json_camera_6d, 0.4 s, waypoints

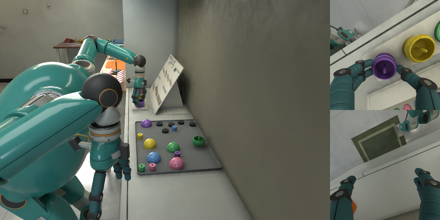R -119 185 528, -2 92 38, 23 -37 90, 126, tips 0 -75 146, 12 74 147, -12 74 147. L -145 -51 1420, -2 92 39, 42 -35 84, 48, tips 0 33 146, 12 -32 146, -12 -32 146. Base. Camera 543, 2 -92 -38
{"right": {"position": [-0.119, 0.185, 0.528], "rotation": [-0.974, -0.107, 0.201, 0.227, -0.367, 0.902], "gripper": 0.126, "thumb": [0.000, -0.075, 0.146], "index": [0.012, 0.074, 0.147], "middle": [-0.012, 0.074, 0.147]}, "left": {"position": [-0.145, -0.051, 1.420], "rotation": [-0.906, -0.181, 0.381, 0.422, -0.345, 0.838], "gripper": 0.048, "thumb": [0.000, 0.033, 0.146], "index": [0.012, -0.032, 0.146], "middle": [-0.012, -0.032, 0.146]}, "base": [0.000, 0.000, 0.000]}

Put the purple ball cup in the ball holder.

{"right": {"position": [-0.119, 0.185, 0.528], "rotation": [-0.974, -0.107, 0.201, 0.227, -0.367, 0.902], "gripper": 0.126, "thumb": [0.000, -0.075, 0.146], "index": [0.012, 0.074, 0.147], "middle": [-0.012, 0.074, 0.147]}, "left": {"position": [-0.145, -0.050, 1.421], "rotation": [-0.906, -0.181, 0.382, 0.422, -0.345, 0.838], "gripper": 0.056, "thumb": [0.000, 0.038, 0.146], "index": [0.012, -0.037, 0.146], "middle": [-0.012, -0.037, 0.146]}, "base": [0.000, 0.000, 0.000]}
